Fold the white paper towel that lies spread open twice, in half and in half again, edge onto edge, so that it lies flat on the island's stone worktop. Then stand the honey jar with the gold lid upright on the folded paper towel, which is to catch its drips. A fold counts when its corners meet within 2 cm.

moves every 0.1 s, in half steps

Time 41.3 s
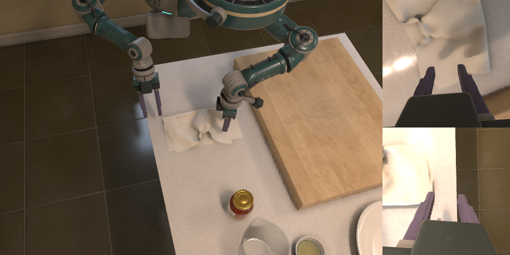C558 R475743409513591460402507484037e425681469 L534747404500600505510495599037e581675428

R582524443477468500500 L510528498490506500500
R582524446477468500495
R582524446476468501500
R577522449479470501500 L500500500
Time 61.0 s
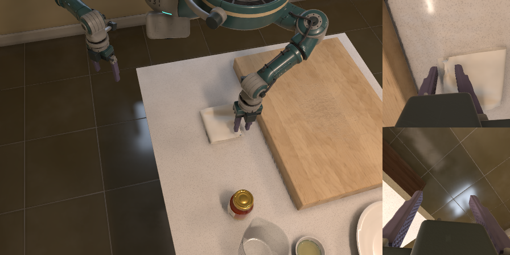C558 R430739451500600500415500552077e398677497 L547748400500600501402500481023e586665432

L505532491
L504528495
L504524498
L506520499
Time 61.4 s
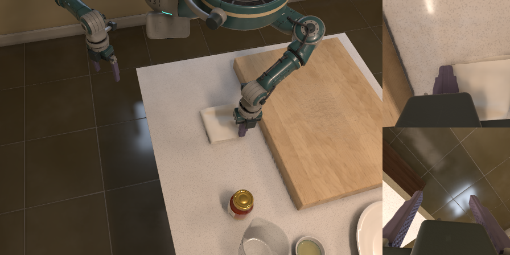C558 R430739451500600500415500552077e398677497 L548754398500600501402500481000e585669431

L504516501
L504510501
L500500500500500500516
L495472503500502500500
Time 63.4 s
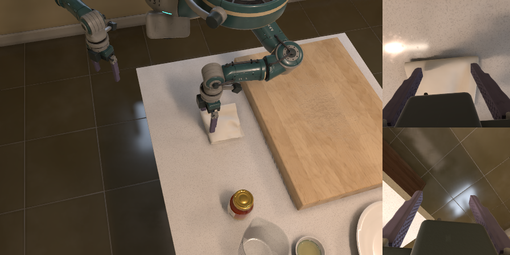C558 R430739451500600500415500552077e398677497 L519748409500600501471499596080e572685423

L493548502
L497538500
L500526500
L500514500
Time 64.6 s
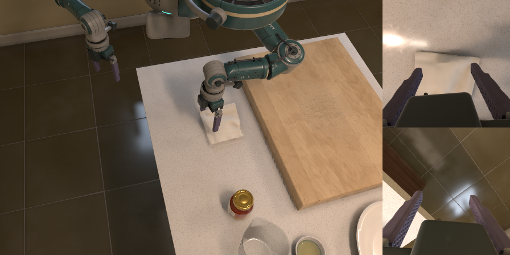C558 R430739451500600500415500552077e398677497 L520740405500600500454500589080e573682423

L505482494
hold
hold
hold
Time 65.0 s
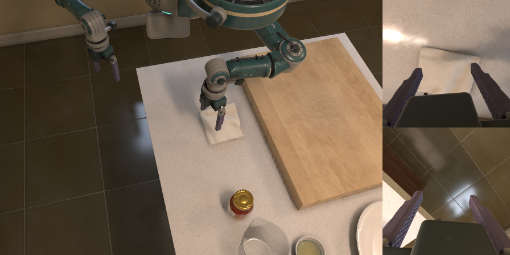C558 R430739451500600500415500552077e398677497 L521737404500600500450500586080e573681423

L505470468492484504500
L512442438485470509500
L518436411480460512500
L518454404480460512500
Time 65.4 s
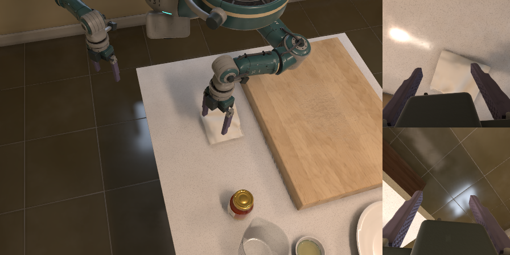C558 R431739451500600500415500552077e398677497 L523728392495599490433504575080e575677423

L521476394477458512500
L525492386477458512500
L526502382477458512500
L526504382477458512500
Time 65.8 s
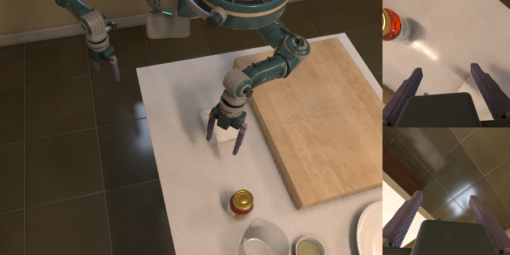C558 R430739451500600500415500552077e398677497 L528726370492596474415506552080e574677422

L526504382476458511500
L526504382476458511500
L527504381474458513500
L529502382474458513500
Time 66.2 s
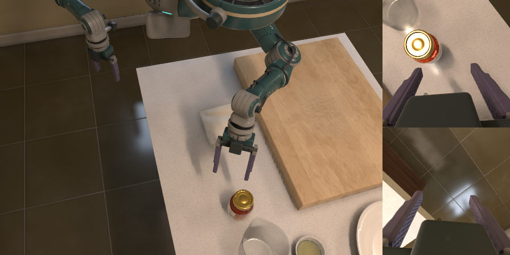C558 R430739451500600500415500552077e398677497 L533727347493591458403504525080e568680419

L529502382476458511500
L527502391477462510500
L516502426484474507500
hold
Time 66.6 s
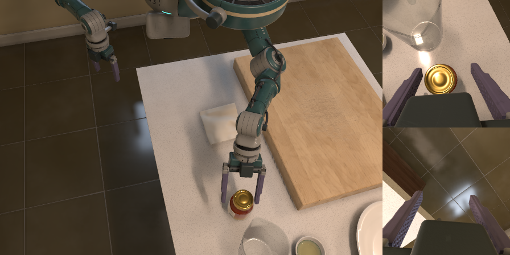C558 R430739451500600500415500552077e398677497 L538727330498585447400499503080e557682414

hold
hold
hold
hold
L513508500
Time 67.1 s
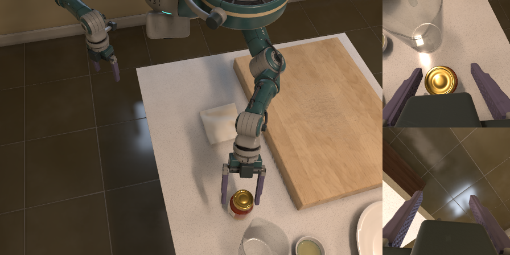C558 R430739451500600500415500552077e398677497 L538727329498584446400500503080e557682414

L524518499
L523542500
L510562500
L502574501
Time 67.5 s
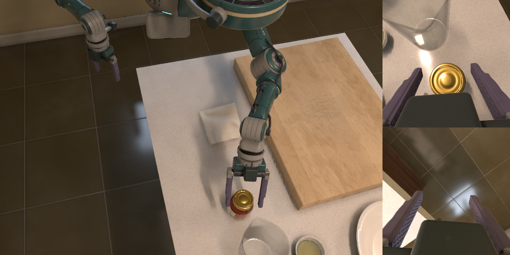C558 R431739451500600500415500552077e398677497 L541735329498584446400500503080e558684415

L500570500
L500566500
L499562502
L499540502
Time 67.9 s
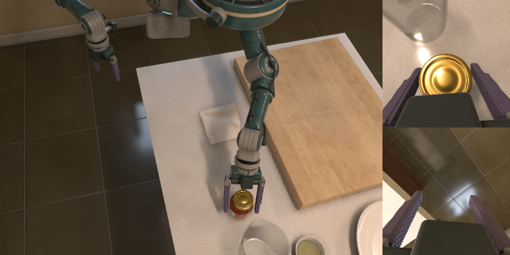C558 R430739451500600500415500552077e398677497 L541748329498584446400500503080e554689415

L500518500
hold
L500500500500500500478
L500498500
hold
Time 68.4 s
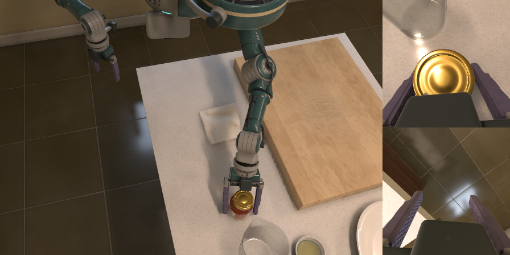C558 R430739451500600500415500552077e398677497 L541750329498584446400500503080e553689415

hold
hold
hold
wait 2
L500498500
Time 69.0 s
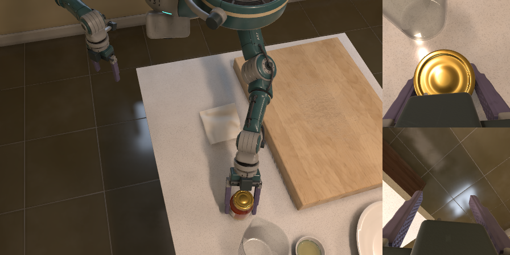C558 R430739451500600500415500552077e398677497 L541750329498584446400500503069e553689415

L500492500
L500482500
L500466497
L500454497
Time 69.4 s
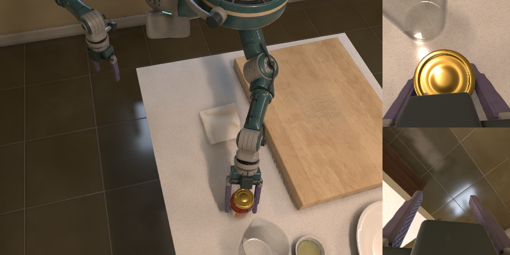C558 R430739451500600500415500552077e398677497 L541747330498584446400500503069e554689415

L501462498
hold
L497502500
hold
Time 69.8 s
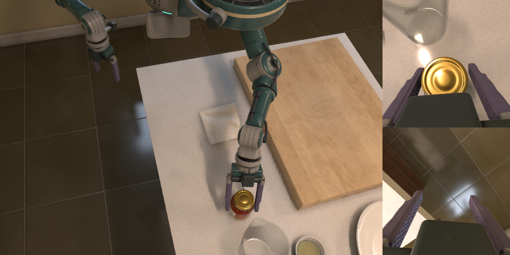C558 R430739451500600500415500552077e398677497 L541743329498584446400500503072e556687416

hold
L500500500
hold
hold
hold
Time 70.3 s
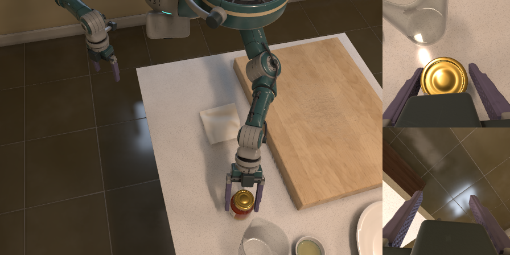C558 R430739451500600500415500552077e398677497 L541743329498584446400500503070e556687415

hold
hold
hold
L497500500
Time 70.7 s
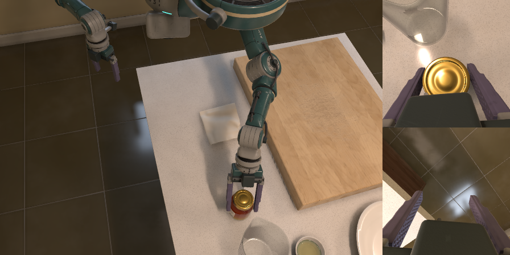C558 R431739451500600500415500552077e398677497 L541743329498584446400500503068e556687415

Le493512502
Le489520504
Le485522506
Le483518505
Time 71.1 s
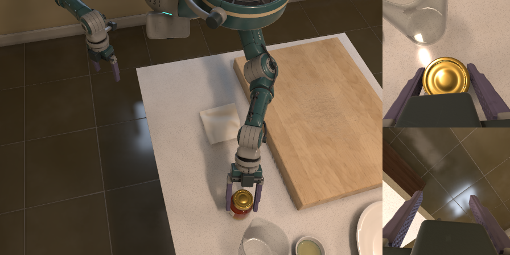C558 R431739451500600500415500552077e398677497 L541743329498584446400500503068e554690416

Le482516503
Le483516505
L499484517500502500500
L496462543500506500500
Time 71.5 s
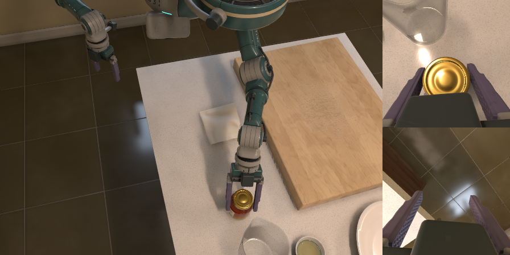C558 R430739451500600500415500552077e398677497 L541743331498584446400500503068e552694417

L493450569498518499500
L487460590500536500500e584520558
L481474606500552500500e590512567
L479480615500560500500e586502572
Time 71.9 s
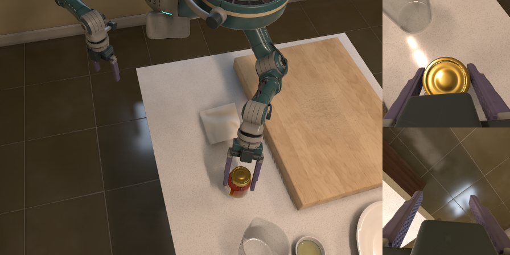C558 R430739451500600500415500552077e398677497 L539736344490584447402500519068e568698428

L478482619500564500500e572502573
L479484622502564501500e556504574
L482492621502562501500e543508574
L482500621500560500500
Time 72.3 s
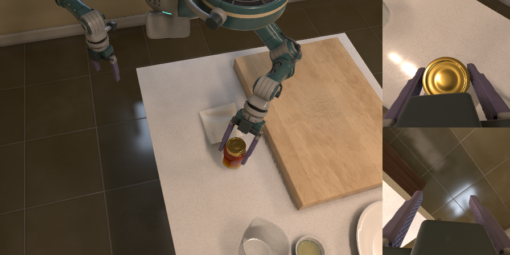C558 R430739451500600500415500552077e398677497 L535733370467584457421500561068e579699443

L482506621500560500500
L482508624500558500500
L483508625502558501500
L483512625502556501500
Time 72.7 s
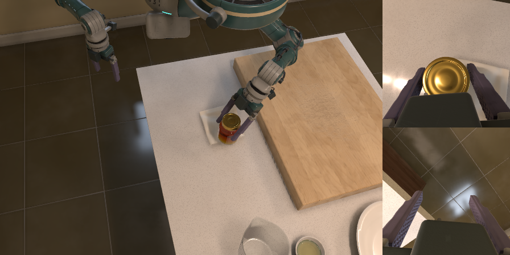C558 R430739451500600500415500552077e398677497 L532735391455584470446500584068e584701458

L485518611502550501500
L488530591502540501500
L492542561502528501500
L495556535
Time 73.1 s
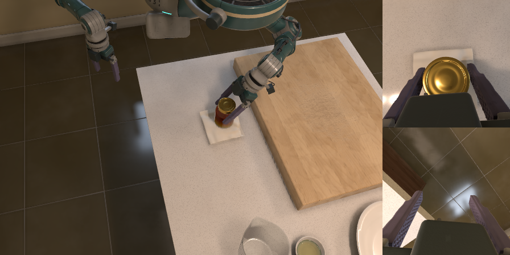C558 R430739451500600500415500552077e398677497 L529741412447584487475500597068e584702470

L497552516
L502544510
L499498504500500500500
L499486502
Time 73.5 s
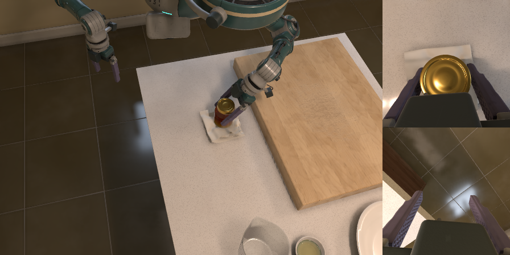C558 R430739451500600500415500552077e398677497 L529745413446583487477501597067e583702472

hold
hold
hold
hold
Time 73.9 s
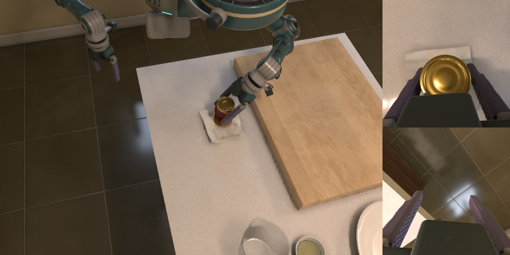C558 R430739451500600500415500552077e398677497 L529743413446583486477501597068e584702472

L500498500500500500514
hold
hold
hold
hold
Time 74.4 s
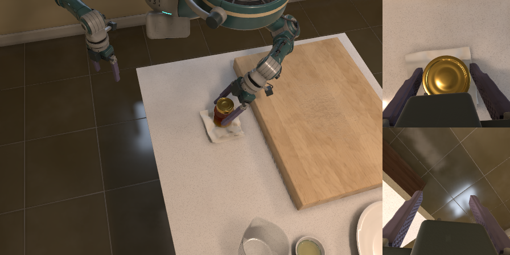C558 R430739451500600500415500552077e398677497 L529743413446583486477501597080e584702472

R500500500
L500498500
L504480501
L512456502
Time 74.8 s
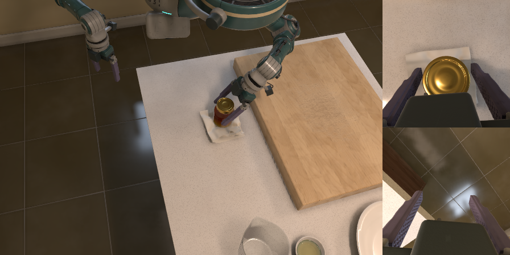C558 R430739451500600500415500552077e398677497 L529742413446583486477501597080e584702472

L516442503
L517440501501500498500
L524442496504500488500
L532444490507500475500
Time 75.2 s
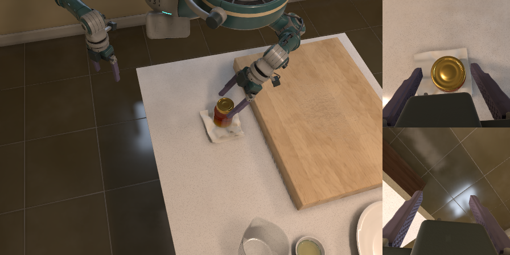C558 R430739451500600500415500552077e398677497 L533730414448585487477501597080e587698468

L544446481512500463500
L549448478514500454500
L538464482510500465500
hold
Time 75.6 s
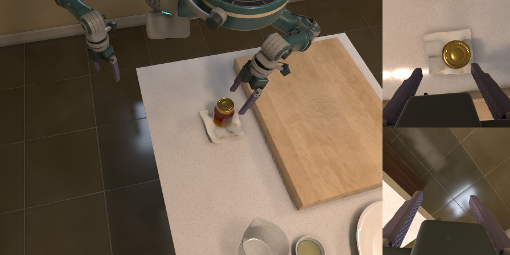C558 R431739451500600499415500552077e398677497 L541720410472596494477500597080e591686452

L503498500
hold
hold
L501504493505470497492
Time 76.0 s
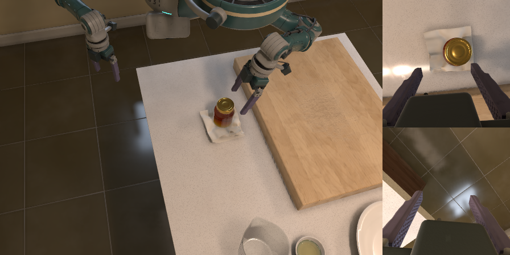C558 R430739451500600500415500552077e398677497 L541720410473596494477499597080e591685451

L499508486511442493483
L499510482512426492500
L501510483512424492475
L501510483512422492500
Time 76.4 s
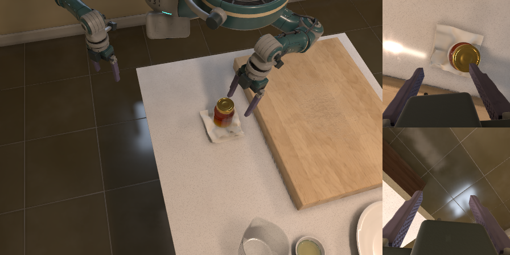C558 R430739451500600500415500552077e398677497 L541722407481598491437495578070e591682448

L501510483513422490477
L500508484513424490500
L500508484513424493486
L500508484513422493500
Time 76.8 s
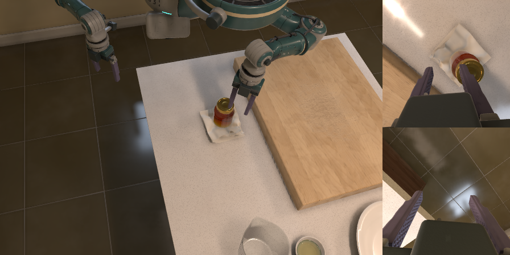C558 R430739451500600500415500552077e398677497 L541724404492599493407495536039e589676441

L501512486512424492494
L500518487512432492500
L499528492509442495500
L499548494505462497500
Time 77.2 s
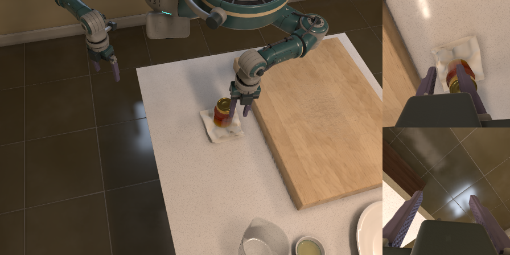C558 R430739451500600500415500552077e398677497 L541727401499600499401499489033e587669434

L498568499503482497500
L499582502500494500500
L499582502
L503568500
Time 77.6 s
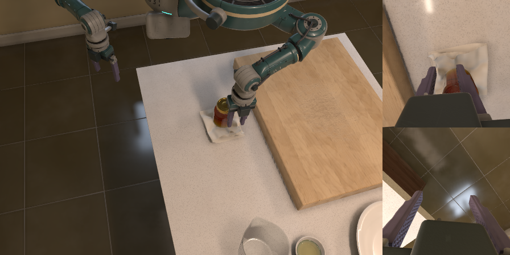C558 R430739451500600500415500552077e398677497 L541740401500600501402500481033e585666431

L505552494
L508540491e479480478
L506538489
L506534492500500500497
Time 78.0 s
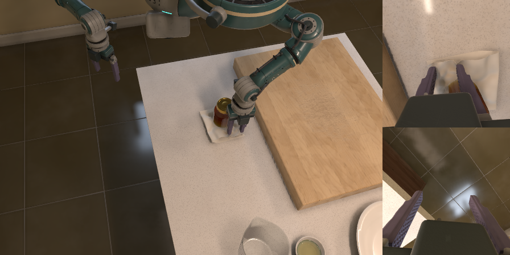C558 R430739451500600500415500552077e398677497 L543751400500600500402500481033e581662427

L505530494500500500509
L504518495e484490487
L503504497e492490494
L501482498
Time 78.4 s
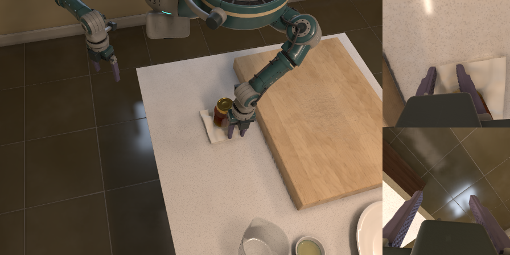C558 R430739451500600500415500552077e398677497 L543755399500600500402500481033e578660424

L501462498
L501438496
L501426496500500500490
L500446497500500500514
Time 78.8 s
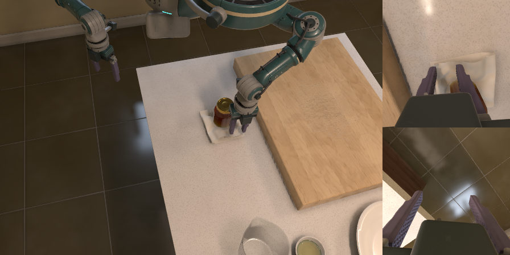C558 R430739451500600500415500552077e398677497 L543745398499600500402499481032e584665430

L501476498501500498500
hold
L503500500501500498509
hold
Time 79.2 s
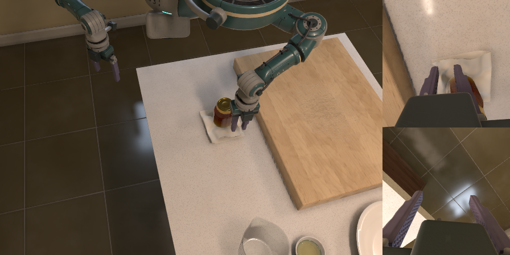C558 R430739451500600500415500552077e398677497 L544742398500600500402500481029e585666431

hold
hold
hold
hold
L493506499500500500528
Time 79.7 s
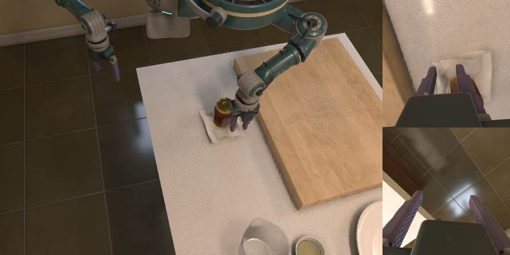C558 R430739451500600500415500552077e398677497 L544742398500600500402500481032e585666431

L486514499
L484520500
L483522502
L489524501
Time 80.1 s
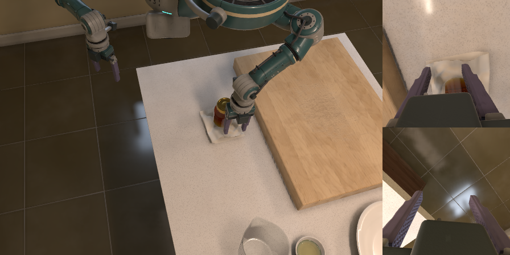C558 R430739451500600500415500552077e398677497 L541746398500600501402500481055e580658426

L493524499
L498526499e492508491
L501528498
L504528498
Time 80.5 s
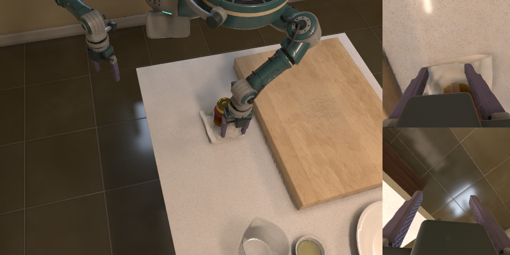C558 R430739451500600500415500552077e398677497 L540751398500600501402500481060e577658423

L507526498
L508524496
L507520498
L506512499
